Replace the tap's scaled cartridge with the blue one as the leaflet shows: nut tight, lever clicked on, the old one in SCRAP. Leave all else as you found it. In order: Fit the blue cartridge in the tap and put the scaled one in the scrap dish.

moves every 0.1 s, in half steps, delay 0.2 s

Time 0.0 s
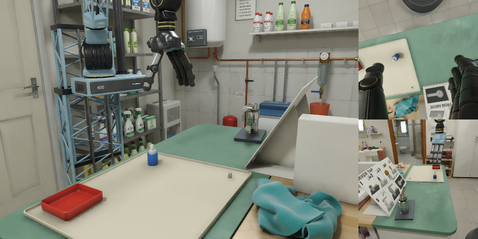C514 R488527494500600500575500567152t500408676i530590678m500590678r470590678e418390556

hold
Ri500503499r500503499
Ri500513494r500513494
Ri500520490r500520490
Ri500528483r500528483
Ri500521485r500521485
Ri500511491r500511491
Ri500505496r500505496
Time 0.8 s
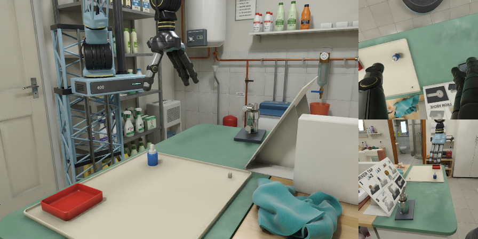C514 R488527494500600500575500567152t500407676i530619662m500590678r470619662e418390556

Ri500503497r500503497
Ri500507494r500507494
R509500506500502500500t500504500m500497500
R522500512500504500500t500507500m500493500
R545500522500510500500t500510500m500490500
R565500533500516500500t500510499m500490499
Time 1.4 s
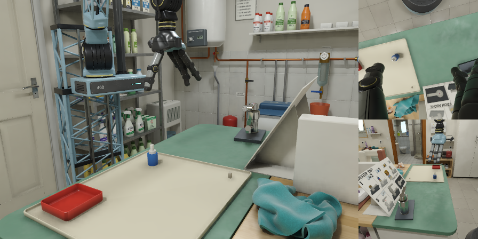C514 R490527495500600500576500565152t500411676i530624658m500586679r470624658e419390556

R582502544500522500500t500510499m500490499
R593504550500526498500t500508500m500490500
R597506553500530498500t500507500m500490500
R597506551500534498500t500506500m500489500
R597506551500538498500t500507500m500489500
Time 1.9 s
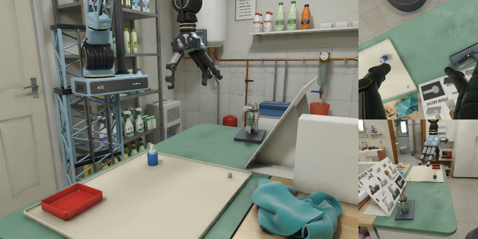C514 R512528506500600500588500547121t500425676i530625657m500570678r470625657e431393556

R597506551500540498500t500507500m500489500
R597508553500540498500t500508500m500489500
R597510553501540496500t500508500m500489500
R597510551501540496500t500509499m500490500
R597508551500540498500t500509499m500495500
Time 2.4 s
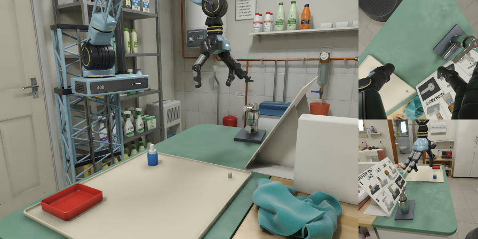C514 R539530520501600500599499512095t500435676i530625657m500553678r470625657e448399559

R597512551498540498500t500509500m500496500
R597514551498538498500t500509500
R595518550498536498500t500509500
R593524550500532498500t500502500i500499500m500493499r500499500
R580538542501528496500t500510499i500497503m500480497r500497503
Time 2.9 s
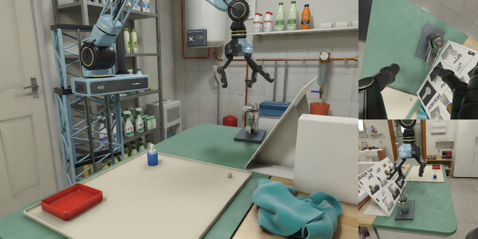C514 R565533533502600499597498475076t500447676i530625657m500546678r470625657e467408564

R560554528498522498500t500502500i500500499m500501500r500500499
R534556516498516498500t500503500
R515548505498510498500i500501499r500501499
R502530498i500505496r500505496
R498512500500502498500i500505496r500505496
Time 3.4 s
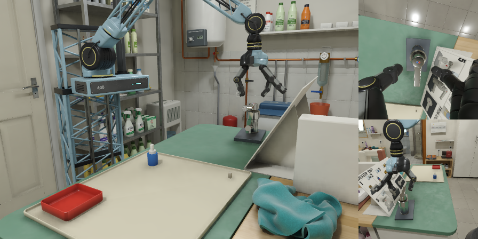C514 R579546540502600498590497457069t500452676i530621661m500544678r470620661e481418567

hold
R498498500
hold
hold
R500520500500498500500t500502500i500501499m500498500r500501499
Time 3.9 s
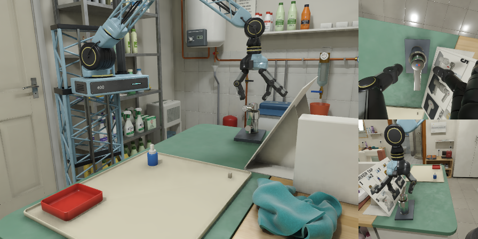C514 R579548540503600499590497456070t500452676i530624658m500545678r470624658e481419567

R502540500500496500500t500506500m500495500
R502546498t500509500m500491500
R502534500t500511500m500489500
Rt500512500m500488500
R500504500t500512500m500488500
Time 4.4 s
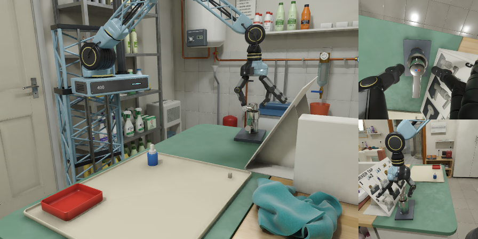C514 R579556540503600499590497458055t500460676i530623659m500538678r470623659e484423566

Rt500512500m500489500
Rt500501500m500499500
Rt500506498i500500499m500491497r500500499
Rt500516494i500497502m500476490r500497502
Rt500526490i500494505m500463483r500494505
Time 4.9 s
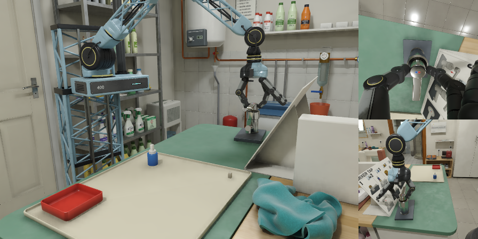C514 R579556540503600499590497457035t500469676i530622659m500527678r470622659e484423566

Ri500494505m500465484r500494505
Rt500527490i500495504m500464483r500495504
Ri500496503r500496503
R500496500i500496503r500496503
R500490500
R500482500
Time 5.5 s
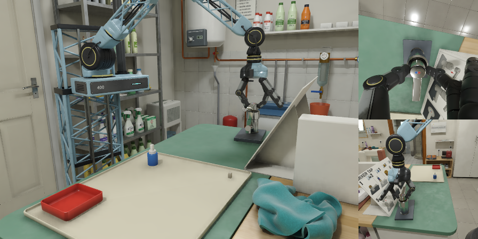C514 R579556540503600499590497457031t500470675i530610669m500525677r470610669e484423566

R500464498
R497454495500500498500
R486454489
R469464481502500498500
R449490463506500499500
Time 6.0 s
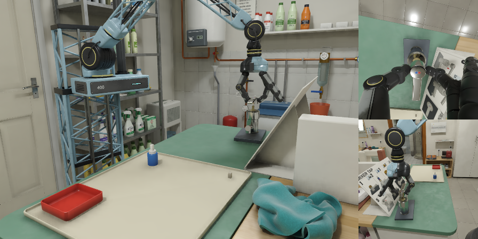C514 R578548539504600499590496457031t500471675i530609670m500525677r470609670e480418566

R434520448509500497500
R423542438509500495500
R419550438511500496500
R419552438513500496500
R421556438513500496500
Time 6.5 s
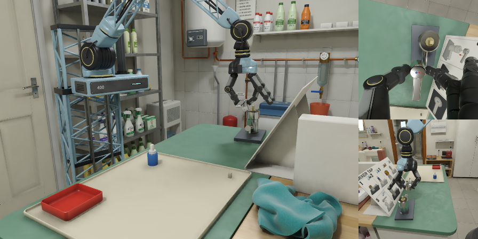C514 R561553526507600506590496457031t500471675i530609670m500525677r470609670e469415555

R424564443511500496500
R433572450509500495500
R455582466509500495500
R475588480507500497500
R489574490504500499500
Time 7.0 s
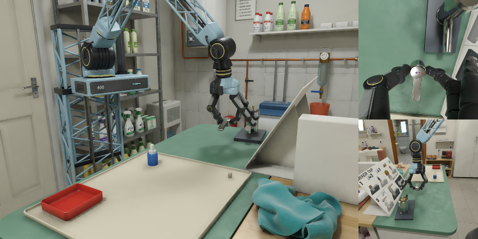C514 R543572513511598515590496457031t500471675i530609670m500525677r470609670e462421536

R498552498
R500532500
R500520500
R500510500
hold
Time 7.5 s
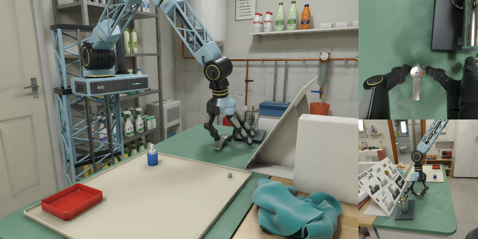C514 R542585512512598517590497457031t500471675i530609670m500525677r470609670e465430530

hold
R500500500t500520493i500499501m500472489r500499501
R500498500t500507498i500499500m500490497r500499500
Rt500499500i500501500m500500501r500501500
Rm500500499
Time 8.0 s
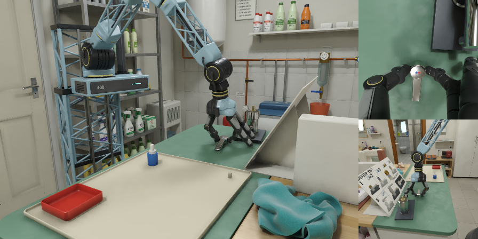C514 R542585512512598517590497457032t500470675i530607671m500526677r470607671e465430530

Rt500499500m500500499
R500498500t500499500i500502499m500500499r500502499
R502488500t500497500i500500501m500502500r500500501
R502474500t500493500i500505497m500507500r500505497
R500462500t500491500i500509493m500510501r500509493
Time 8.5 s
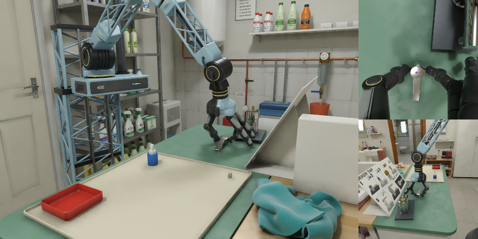C514 R542584512512598517590497457037t500468675i530610669m500528677r470610669e464429530

R498460500t500494500i500511492m500507501r500511492
R500468500
R500482500i500509493m500501500r500509493
Ri500506495m500501500r500506495
R500498500i500504496r500504496
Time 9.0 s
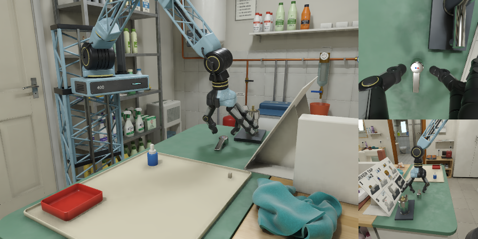C514 R542576512512598517590496457053t500460676i530620661m500537678r470620661e462424533

hold
Ri500502498r500502498
Ri500504496r500504496
Rt500492503i500500499m500508502r500500499
Rt500475505i500489508m500525504r500489508
Rt500459503i500477514m500536503r500477514
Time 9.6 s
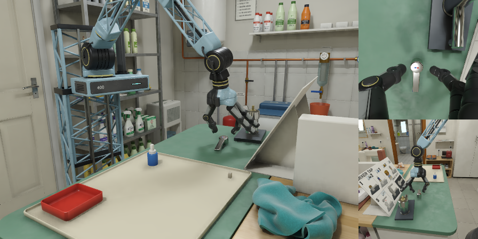C514 R542576512512598517590496457057t500459676i530621661m500539679r470621661e462424533

Rt500456498i500480512m500543498r500480512
Rt500471496m500530496
Rt500485496i500491503r500491503
Rt500491497i500493502
Rt500494498m500502499r500496501
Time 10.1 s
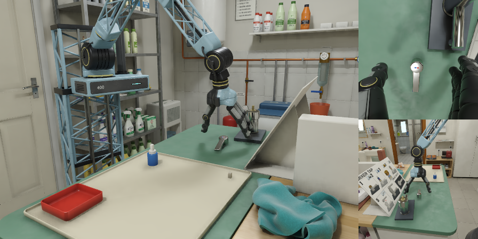C514 R542576512512598517590497457152t500412678i530595677m500588679r470595677e462424533

R502498500500502500500t500499499i500497501m500499500r500497501
R509490508500506500500t500505499i500495500m500495499r500494500
R521480518498512502500t500509500i500492500m500492500r500491500
R537470531495524503500t500510500i500490500m500491500r500490500
R550462541495534505500t500510500i500490500m500491500r500491500
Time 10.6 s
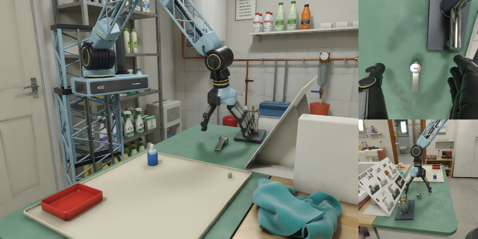C514 R545574513512598516588497453148t500413676i530585678m500584678r470584678e463423536

R555454546493544507500t500509500i500490500m500490500r500490500
R557452548493550507500t500507500i500490500m500490500r500490500
R558454550494552509500t500506500i500490500m500489500r500489500
R559456546494552509500t500506500i500489500m500489500r500489500
R561458545494554511500t500507500i500489500m500489500r500489500
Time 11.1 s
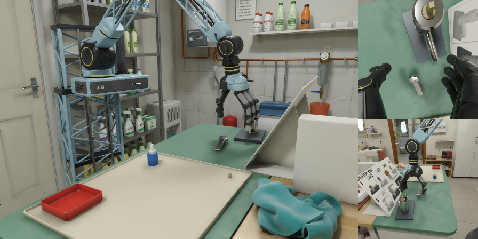C514 R559562525511599507562499422120t500426677i530569678m500568678r470568678e473417557

R565456549496556511500t500508499i500489500m500489500r500489500
R564462553496554511500t500508499i500496500m500496500r500496500
R557476548498542510500t500509500i500496500m500496500r500495500
R546494538499530506500t500509500i500497500m500497500
R527514519499520504500t500502500
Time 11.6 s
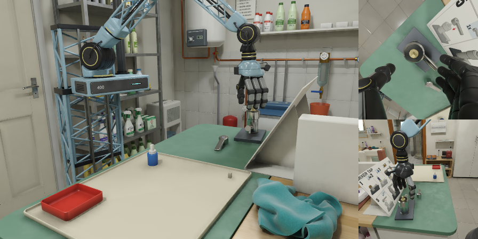C514 R575552538502600501518500402097t500436676i530557678m500556678r470556678e486420577

R512526510500512502500t500499500i500500499m500500499r500500499
R504518503t500501500i500499500m500499500r500499500
Rt500505500
Rt500510500i500495500m500495500r500495500
Rt500501500i500499500m500499500r500501500
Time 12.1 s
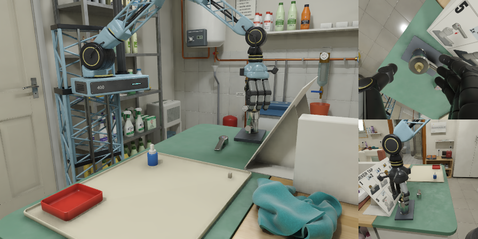C514 R579556541500600500508500400090t500440676i530554678m500554678r470553678e490424580

R498506500t500501500i500498500m500498500r500499500
R496526501t500503500i500496500m500496500r500496500
R496544501t500507500i500492500m500493500r500492500
R496544501t500510500i500490500m500490500r500489500
R496530499t500511500i500489500m500489500r500489500
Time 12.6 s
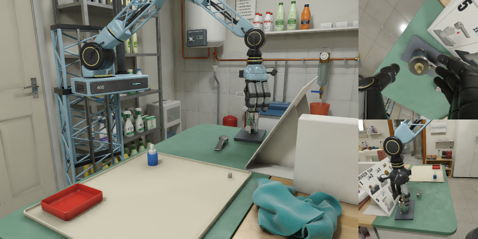C514 R579561541500600500508500400078t500447676i530548678m500548678r470548678e492426579

R498512500t500512500i500489500m500488500r500488500
Rt500512500i500488500m500488500r500488500
Rt500512500i500495500m500502500r500495500
Rt500506500i500495500r500496500
R500500502t500508497i500497499m500492498r500497499
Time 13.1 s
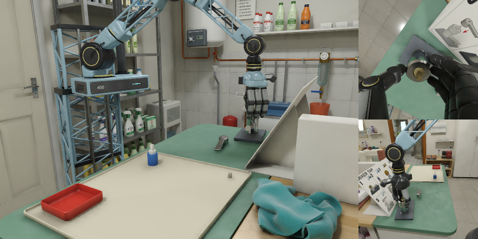C514 R578565541500600500508500400054t500461677i530533678m500538679r470532678e493427579

Rt500516495i500492498m500482497r500492498
Rt500524491i500488496m500477495r500488496
Rr500490497
Rt500525492i500488497m500475494r500492498
Rm500474494
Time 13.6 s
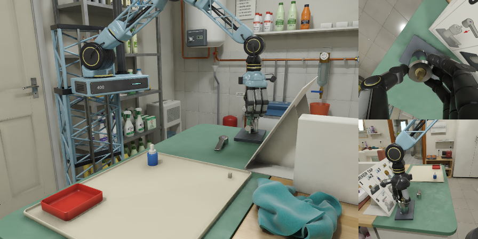C514 R578565541500600500508500400051t500466675i530528677m500540678r470523676e493427579

hold
Rt500524492
R500488500
R500474500
R500462500t500523493m500475495r500495499
R498458500
R498456500
R498454500t500522493i500490497m500476494
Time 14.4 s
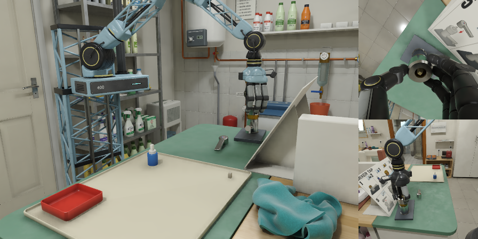C514 R578558541501600500508500400051t500466675i530528677m500540679r470524676e490424580

R494454499500504502500i500491498
R486454498500510502500m500476495
R468476499500520500500t500521494
R446506497500530500500m500477495r500496499
R428532494500544500500
